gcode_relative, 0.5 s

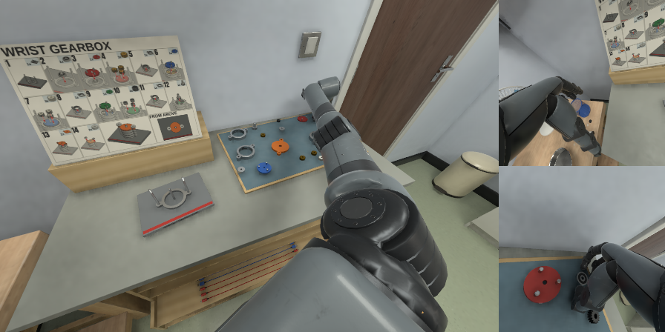R 534 -817 8, 1 -3 -100, 50 -87 3, 20, tips 17 21 107, 26 72 109, 6 44 75, -13 40 67. L 479 218 292, 0 0 -100, -92 -40 0, 96, tips 17 13 122, 29 -106 123, 6 -107 125, -18 -107 121. Base. Head -38 45. Camera 113 -50 461, 55 -44 -71, -62 -78 0

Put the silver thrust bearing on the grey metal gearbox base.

T1 G91 G1 X0.2 Y1.0 Z0.1 A0.3 B0.3 C0.0 S14.0
T1 M100 (thumb) 0.1 4.6 0.5
T1 M100 (index) 0.1 -5.2 0.9
T2 G91 G1 X-0.2 Y0.4 Z-0.2
